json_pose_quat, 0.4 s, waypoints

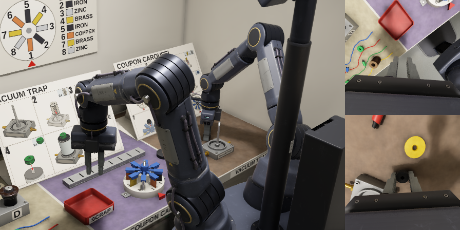R 496 -348 15, 0 0 -100, 54 -84 0, 29. L 346 285 202, 0 0 -100, -71 -71 0, 20. Base. Camera -566 938 930, 62 -64 -45, -70 -71 5
{"right": {"position": [0.496, -0.348, 0.015], "rotation": [0.001, -0.959, -0.283, 0.001], "gripper": 0.029}, "left": {"position": [0.346, 0.285, 0.202], "rotation": [0.001, -0.924, 0.382, 0.000], "gripper": 0.020}, "base": [0.000, 0.000, 0.000]}

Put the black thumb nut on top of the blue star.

{"right": {"position": [0.496, -0.347, 0.021], "gripper": 0.000}}
